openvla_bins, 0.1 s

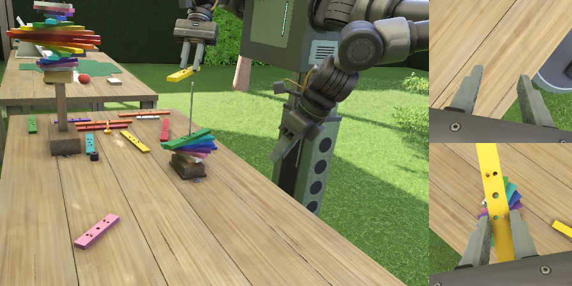R -67 -204 904, -19 97 -15, -97 -16 19, 23. L 152 24 794, -42 73 54, 59 -24 77, 42. Base. Camera 427, 9 -93 -36

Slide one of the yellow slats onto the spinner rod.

135 131 128 128 128 128 0 128 128 128 128 128 128 98 128 128 128
